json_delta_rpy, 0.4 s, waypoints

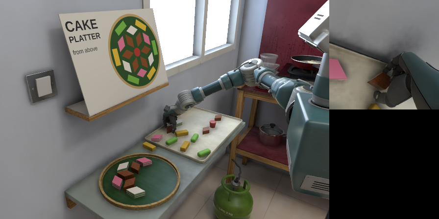R 606 -427 20, 0 0 -100, 84 -55 0, 28, tips 15 17 124, 15 77 125, 7 43 74, -10 40 66, -21 39 59. Base. Camera 238 673 666, 31 -85 -42, -94 -34 1

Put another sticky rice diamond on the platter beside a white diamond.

{"arm": {"position": {"x": 0.3, "y": -0.2, "z": 0.2}, "grip": 0.18, "thumb": {"thumb_x": 0.1, "thumb_y": 7.3, "thumb_z": 0.0}, "index": {"index_x": 0.0, "index_y": -8.4, "index_z": 0.0}, "middle": {"middle_x": 0.0, "middle_y": 0.6, "middle_z": -0.5}, "ring": {"ring_x": 0.0, "ring_y": 0.0, "ring_z": 0.1}, "little": {"little_x": 0.2, "little_y": 0.0, "little_z": -0.1}}, "base": {"forward": -0.1, "left": 0.2, "turn_left": 0.0}}
